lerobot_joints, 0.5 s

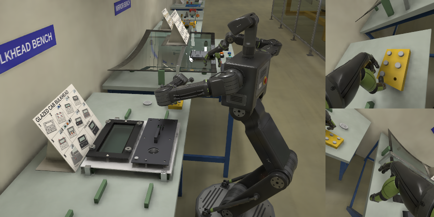R joints 84 99 -70 124 89 -65 16, 379 -398 197, 0 0 -100, 98 18 0, 81, tips 15 -1 125, 24 94 126, 7 95 125, -10 40 66, -21 40 59. L joints 74 26 -90 107 38 -70 68, 484 -3 33, 3 -1 -100, -93 36 -3, 15, tips 17 -26 107, 17 -68 108, 6 -43 74, -10 -41 66, -21 -39 60. Torso joints 426. Base. Camera -417 1529 846, 48 -76 -43, -85 -53 -1
{"right_j1.pos": 84.3, "right_j2.pos": 99.0, "right_j3.pos": -70.4, "right_j4.pos": 123.6, "right_j5.pos": 88.5, "right_j6.pos": -65.2, "right_j7.pos": 16.4, "right_grip.pos": 84, "right_thumb_x.pos": 15.2, "right_thumb_y.pos": -1.2, "right_thumb_z.pos": 124.6, "right_index_x.pos": 23.7, "right_index_y.pos": 94.4, "right_index_z.pos": 126.0, "right_middle_x.pos": 6.6, "right_middle_y.pos": 94.6, "right_middle_z.pos": 125.5, "right_ring_x.pos": -10.2, "right_ring_y.pos": 39.9, "right_ring_z.pos": 66.3, "right_little_x.pos": -21.1, "right_little_y.pos": 39.5, "right_little_z.pos": 59.2, "left_j1.pos": 73.9, "left_j2.pos": 25.8, "left_j3.pos": -89.9, "left_j4.pos": 107.2, "left_j5.pos": 38.4, "left_j6.pos": -70.2, "left_j7.pos": 67.7, "left_grip.pos": 15, "left_thumb_x.pos": 16.8, "left_thumb_y.pos": -25.8, "left_thumb_z.pos": 106.5, "left_index_x.pos": 17.1, "left_index_y.pos": -67.9, "left_index_z.pos": 107.8, "left_middle_x.pos": 5.9, "left_middle_y.pos": -43.4, "left_middle_z.pos": 74.4, "left_ring_x.pos": -9.6, "left_ring_y.pos": -40.7, "left_ring_z.pos": 66.0, "left_little_x.pos": -21.5, "left_little_y.pos": -39.1, "left_little_z.pos": 59.9, "t1.pos": 426.1, "forward.pos": 0.0, "left.pos": 0.0, "turn_left.pos": 0.0}

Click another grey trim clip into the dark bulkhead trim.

{"right_j1.pos": 84.3, "right_j2.pos": 99.0, "right_j3.pos": -70.4, "right_j4.pos": 123.6, "right_j5.pos": 88.5, "right_j6.pos": -65.2, "right_j7.pos": 16.4, "right_grip.pos": 84, "right_thumb_x.pos": 15.4, "right_thumb_y.pos": -1.8, "right_thumb_z.pos": 124.6, "right_index_x.pos": 23.7, "right_index_y.pos": 94.4, "right_index_z.pos": 126.0, "right_middle_x.pos": 6.6, "right_middle_y.pos": 94.4, "right_middle_z.pos": 125.5, "right_ring_x.pos": -10.3, "right_ring_y.pos": 39.9, "right_ring_z.pos": 66.2, "right_little_x.pos": -20.9, "right_little_y.pos": 39.5, "right_little_z.pos": 59.2, "left_j1.pos": 72.5, "left_j2.pos": 25.7, "left_j3.pos": -90.5, "left_j4.pos": 107.1, "left_j5.pos": 36.7, "left_j6.pos": -69.7, "left_j7.pos": 68.4, "left_grip.pos": 15, "left_thumb_x.pos": 16.7, "left_thumb_y.pos": -25.6, "left_thumb_z.pos": 106.4, "left_index_x.pos": 16.8, "left_index_y.pos": -68.0, "left_index_z.pos": 108.2, "left_middle_x.pos": 5.6, "left_middle_y.pos": -43.5, "left_middle_z.pos": 74.0, "left_ring_x.pos": -9.6, "left_ring_y.pos": -40.7, "left_ring_z.pos": 66.0, "left_little_x.pos": -20.8, "left_little_y.pos": -39.1, "left_little_z.pos": 59.7, "t1.pos": 426.1, "forward.pos": 0.0, "left.pos": 0.0, "turn_left.pos": 0.0}
